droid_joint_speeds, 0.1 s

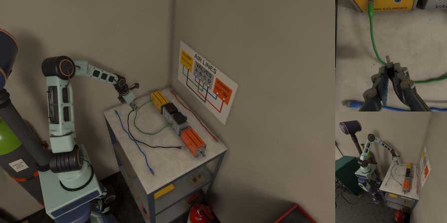R joints -69 35 -34 108 23 27 9, 462 337 963, 30 8 -95, 26 -97 0, 13. Torso joints 401. Base. Camera 132 -599 1947, 37 59 -72, 86 -51 2

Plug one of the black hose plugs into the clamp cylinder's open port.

[0.33, 0.44, 0.00, -0.52, 0.13, 0.11, 0.16, 1.00, 0.000, 0.000, 0.000, 0.00]
